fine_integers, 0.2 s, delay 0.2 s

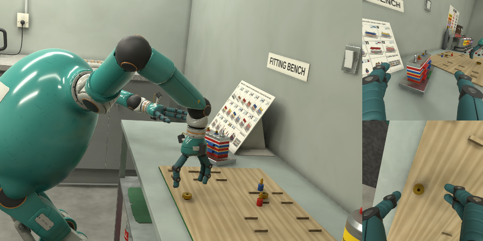R 300 -482 67, 0 1 -100, 100 8 0, 88, tips 0 -53 146, 12 52 147, -12 52 147. L 555 10 129, 42 -90 -9, -91 -42 0, 126, tips 0 75 145, 12 -74 147, -12 -74 147. Base. Camera -487 -1551 583, 55 80 -24, 84 -54 11
30036,-48218,6662,-21286,-23021,-29,8805,0,-5321,14552,1151,5172,14668,-1152,5217,14674,55541,972,12915,16008,-10247,14658,12610,0,7511,14546,1151,-7406,14655,-1151,-7406,14655,0,0,0

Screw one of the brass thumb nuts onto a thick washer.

29082,-49191,6362,-21284,-23011,17,9212,0,-5484,14556,1152,5355,14673,-1151,5386,14680,55562,965,12895,16013,-10244,14656,12610,0,7513,14545,1152,-7409,14653,-1152,-7409,14653,-8,-11,0
